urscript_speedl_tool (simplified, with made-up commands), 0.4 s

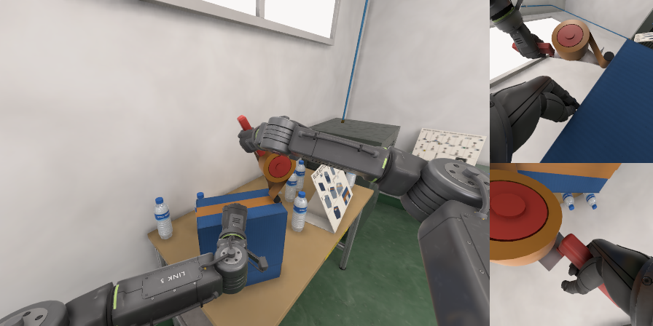R 34 168 595, 16 -10 98, -77 61 19, 0, tips 8 20 105, 19 30 77, 4 25 68, -7 21 69, -17 27 73. L -25 380 473, -16 59 79, -20 77 -61, 0, tips 10 -43 101, 19 -44 106, 3 -46 107, -11 -38 102, -23 -40 92. Base. Head -23 24. Camera 684, 0 40 92, 100 0 0

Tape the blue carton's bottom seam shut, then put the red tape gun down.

right: speedl(in_tool([-0.053, 0.070, -0.041, 0.01, -0.02, -0.03]), a=5)
right: rq_move(253)
right: set_thumb([0.000, 0.000, 0.000])
right: set_index([0.001, 0.000, -0.003])
right: set_middle([0.000, 0.000, 0.000])
right: set_ring([0.000, 0.000, 0.000])
right: set_little([0.000, 0.000, 0.000])
left: speedl(in_tool([0.000, 0.000, 0.000, 0.00, 0.00, 0.00]), a=5)
left: rq_move(255)
left: set_thumb([0.000, 0.000, 0.000])
left: set_index([0.000, 0.000, 0.000])
left: set_middle([0.000, 0.000, 0.000])
left: set_ring([0.000, 0.000, 0.000])
left: set_little([0.000, 0.000, 0.000])
set_base([0.000, 0.000, 0.000])
set_head([0.00, 0.00])
